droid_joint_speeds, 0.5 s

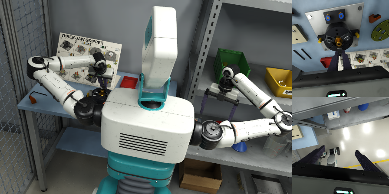R joints 107 72 -83 121 -73 107 -109, 349 -320 182, 0 0 -100, -34 -94 0, 128. L joints 117 63 -116 113 -102 66 53, 536 310 114, 47 1 -88, -2 100 0, 15. Torso joints 345. Base. Camera -704 -26 969, 81 5 -58, 15 -98 12

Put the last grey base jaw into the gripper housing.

[0.00, 0.00, 0.00, 0.00, 0.00, 0.00, 0.00, 0.00, -0.02, 0.01, -0.01, 0.01, -0.02, -0.02, -0.01, 1.00, 0.000, 0.000, 0.000, 0.000]
